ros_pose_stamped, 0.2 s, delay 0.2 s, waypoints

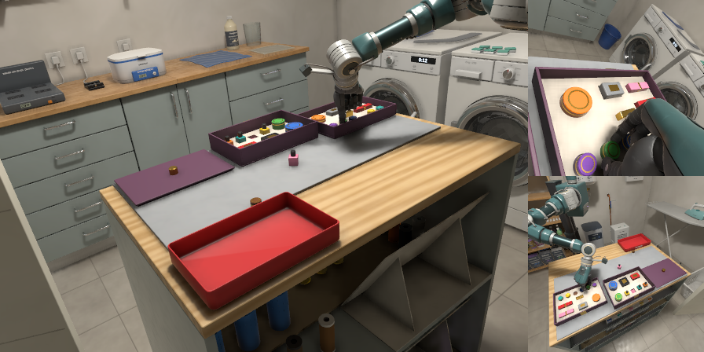R 261 -611 41, 0 0 -100, -32 -95 0, 9, tips 15 30 124, 16 64 125, 6 45 62, -10 42 56, -22 42 51. Base. Camera 514 498 449, 0 -89 -45, -99 6 -10
pose: {position: {x: 0.2612, y: -0.6110, z: 0.0406}, orientation: {x: -0.987, y: 0.161, z: 0.000, w: 0.001}}
gripper: {position: 0.0093}
thumb: {thumb_x: 0.0154, thumb_y: 0.0303, thumb_z: 0.1240}
index: {index_x: 0.0158, index_y: 0.0641, index_z: 0.1248}
middle: {middle_x: 0.0064, middle_y: 0.0453, middle_z: 0.0625}
ring: {ring_x: -0.0100, ring_y: 0.0423, ring_z: 0.0560}
little: {little_x: -0.0220, little_y: 0.0421, little_z: 0.0508}
base: {forward: 0.0000, left: 0.0000, turn_left: 0.000}

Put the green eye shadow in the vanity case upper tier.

pose: {position: {x: 0.2615, y: -0.6111, z: 0.0406}, orientation: {x: -0.987, y: 0.161, z: 0.000, w: 0.002}}
gripper: {position: 0.0105}
thumb: {thumb_x: 0.0152, thumb_y: 0.0289, thumb_z: 0.1239}
index: {index_x: 0.0156, index_y: 0.0654, index_z: 0.1249}
middle: {middle_x: 0.0064, middle_y: 0.0453, middle_z: 0.0624}
ring: {ring_x: -0.0102, ring_y: 0.0426, ring_z: 0.0559}
little: {little_x: -0.0216, little_y: 0.0421, little_z: 0.0507}
